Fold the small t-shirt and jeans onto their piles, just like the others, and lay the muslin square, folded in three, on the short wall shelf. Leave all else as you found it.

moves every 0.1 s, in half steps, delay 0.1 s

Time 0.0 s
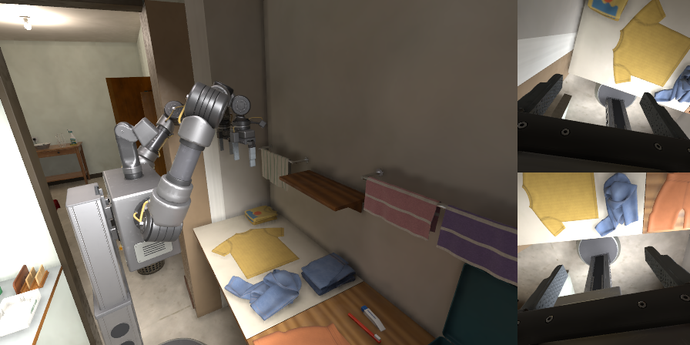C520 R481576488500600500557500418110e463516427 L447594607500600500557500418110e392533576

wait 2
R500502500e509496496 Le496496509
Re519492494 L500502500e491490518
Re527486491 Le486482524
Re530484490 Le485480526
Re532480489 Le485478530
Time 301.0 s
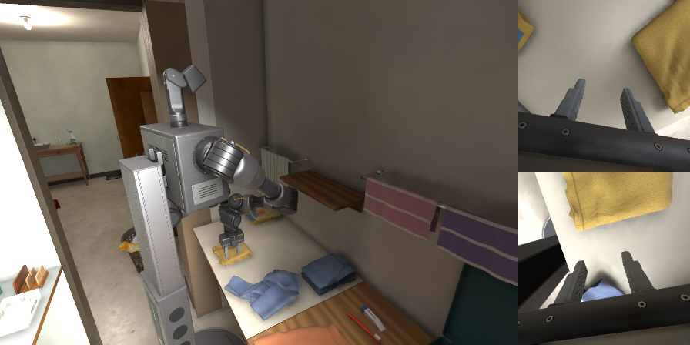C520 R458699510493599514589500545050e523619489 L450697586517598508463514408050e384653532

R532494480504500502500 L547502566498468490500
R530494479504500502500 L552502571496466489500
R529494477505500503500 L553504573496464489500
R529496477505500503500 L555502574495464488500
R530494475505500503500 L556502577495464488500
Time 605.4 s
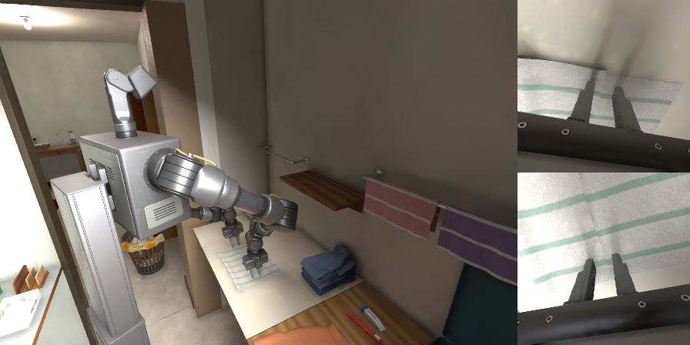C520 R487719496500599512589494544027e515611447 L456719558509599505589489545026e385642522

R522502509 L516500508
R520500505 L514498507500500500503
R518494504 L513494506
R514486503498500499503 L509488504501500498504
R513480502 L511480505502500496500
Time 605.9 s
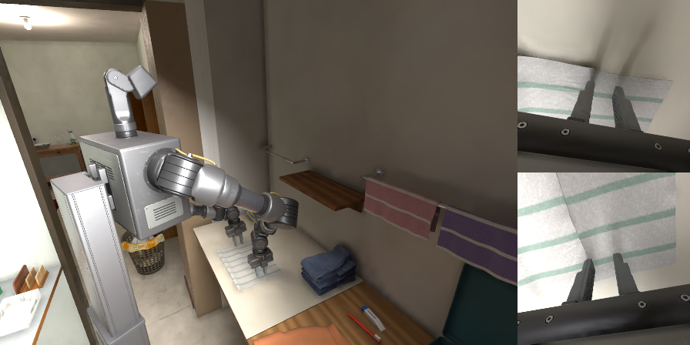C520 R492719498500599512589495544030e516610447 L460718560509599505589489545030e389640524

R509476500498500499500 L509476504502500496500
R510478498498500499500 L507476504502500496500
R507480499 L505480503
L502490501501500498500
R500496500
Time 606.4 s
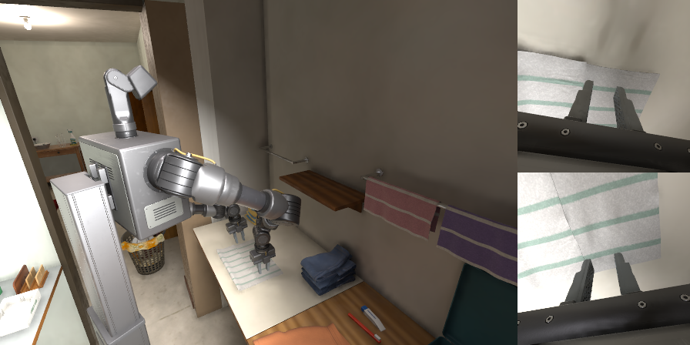C520 R494713498501599511589495544030e518607447 L462713561512599506589486544030e388640523

hold
hold
B501500500
B510500496
B525500489
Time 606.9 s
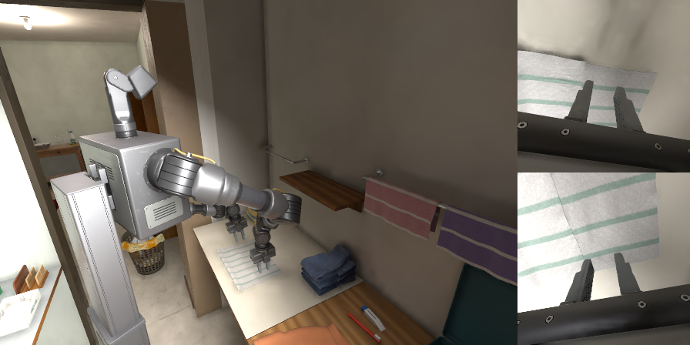C520 R495713498501599511590494544030e519607448 L462713561513599507589486544030e389640524

B539499483
B545499480
B540499483
B526500490
hold
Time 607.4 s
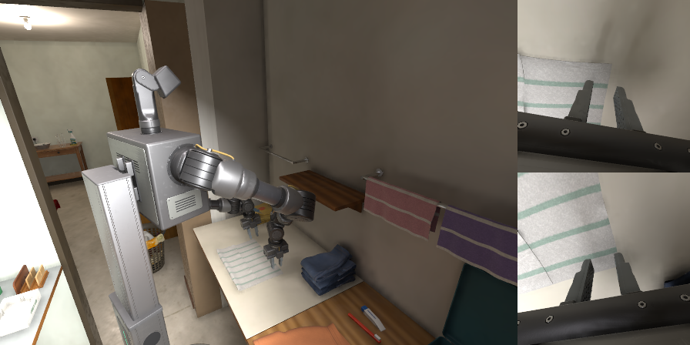C520 R513715507501600510592496539030e531607453 L484714572512599505591487539030e406640537

hold
hold
hold
hold
hold
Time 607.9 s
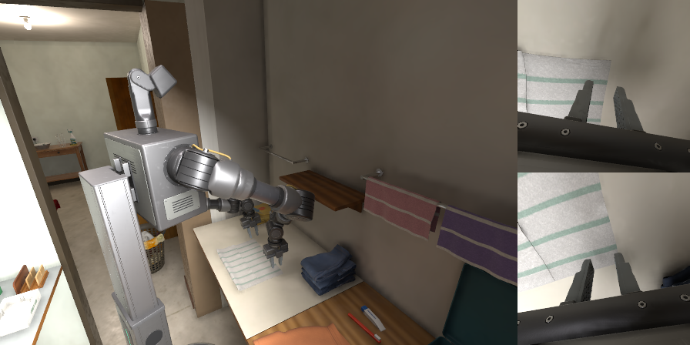C520 R510713505502599511592494539030e531607453 L481712570513599506591485539030e406640537

hold
hold
hold
hold
R502500501
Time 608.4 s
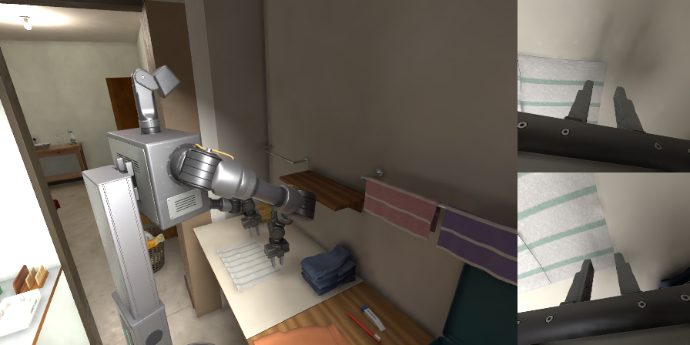C520 R511713506502599511592494539030e531607454 L482713570513599506591486539030e406640537

R504504504 L503506504499500502500
R504506504496498503500 L501508503497498505500
R504508502494496504500 L497508501496496509500
R504512500491494504500 L496512500494494513500
R508516502489494504500 L497516501493494514500
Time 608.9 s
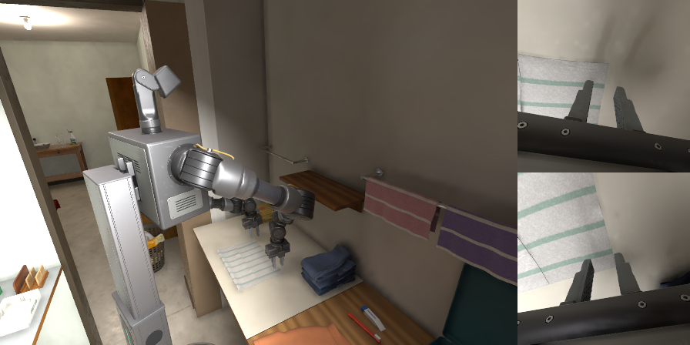C520 R512715506499600507591498541030e530607456 L482715571507600503591492541030e410638539

R509520504489494504500 L499518502492494516500
R508518506491494504500 L499518502495496515500
R505516503494496504500 L500516500496496512500
R504514502496498503500 L499514497497498505500
R501512498 L498510499
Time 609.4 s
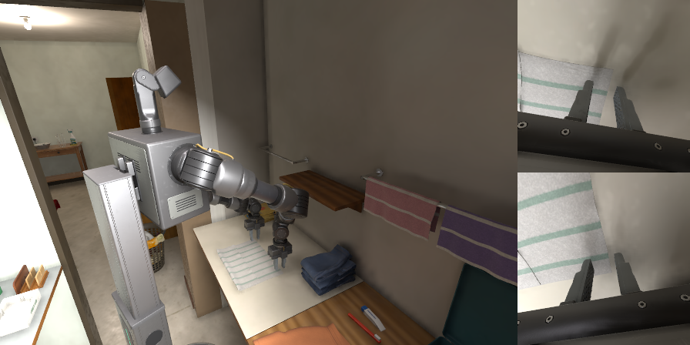C520 R514719507496600500589504545030e526609462 L482719571497600499589503545030e420629543

R500512500 L498510499
R500510500 L502510501
R500510500 L502508501
R501508498 L500508500
hold
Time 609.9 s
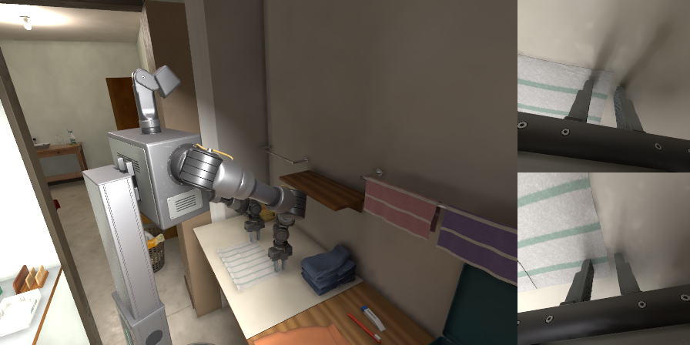C520 R514722507495600500589504545030e525611462 L482722571497600498589503545030e423626544

R498502499 L500502500
hold
hold
hold
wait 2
R498504499498500499503 L498500499499500502503
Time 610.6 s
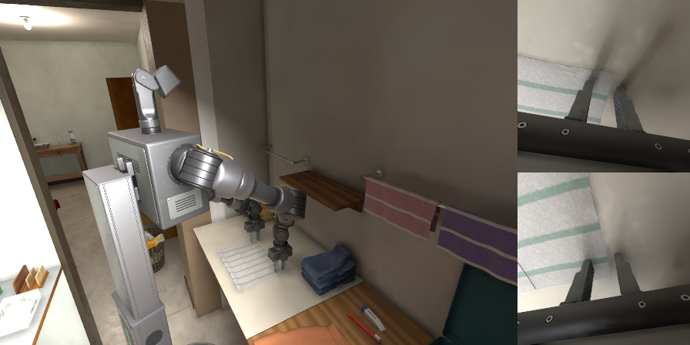C520 R514722507496600500589504545030e524611462 L482722571497600498589503545030e423626544

R496504498498500499493 L498502499499500502493
R495504497 L496502498500500500500
R495504497501500503486 L495502497500500500485
R493504496 L493502496
R495504497500500500491 L496500498500500500492
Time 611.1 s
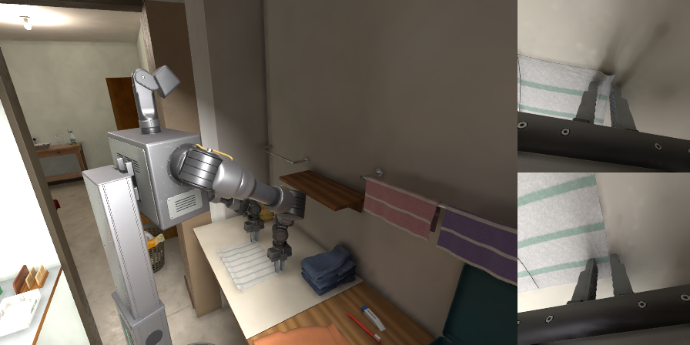C520 R513722507496600500589504545019e524611462 L481722571497600498589504545019e422627543

R493504496 L495500497
R494504495500500500497 L495502497500500500497
R492504494 L494502499
R493504496500500500497 L494502499500500500497
R493504496 L492502498
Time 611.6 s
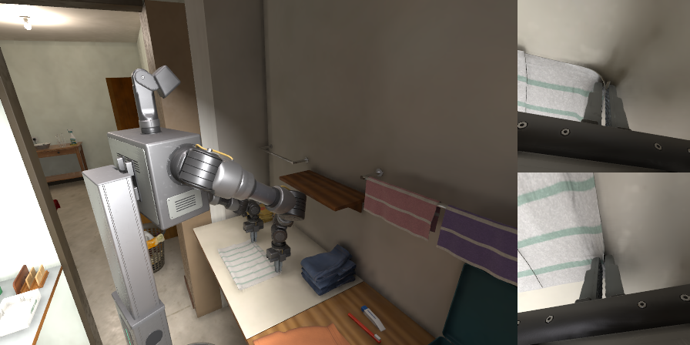C520 R511722506496600500589504545002e525611462 L479722570497600498589504545002e419630542

R493504496 L495502497
R494504495 L495502497
R494504495
L496502500
hold
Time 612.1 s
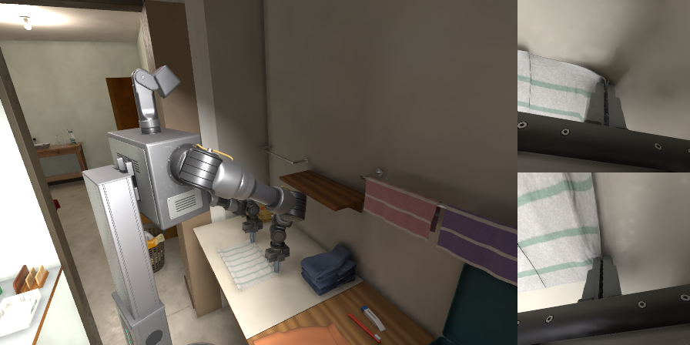C520 R510722506496600500589504545002e525611461 L479722569497600498589504545002e418632541

hold
hold
hold
L498502499
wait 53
R497498496500500500500 L497496501501500498500
R496492494503500499500 L496490500
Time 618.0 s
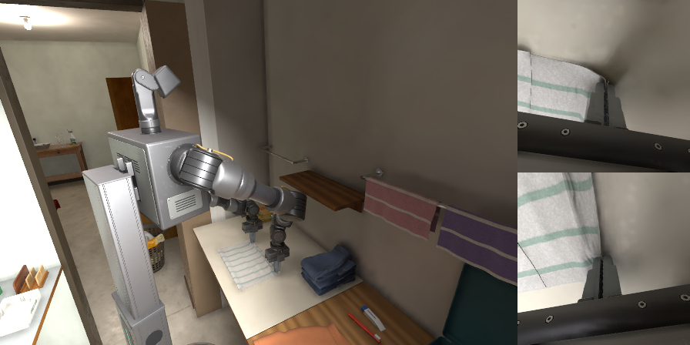C520 R510722506496600500589504545002e525611461 L478722569497600498589504545002e416633541

R495482493 L493482496502500496500
R494476495504500497500 L491476496503500495500
R492472494504500497500 L489472495505500494500
R490472493504500496500 L488470496505500494500
R489472495504500497500 L487472494504500493500
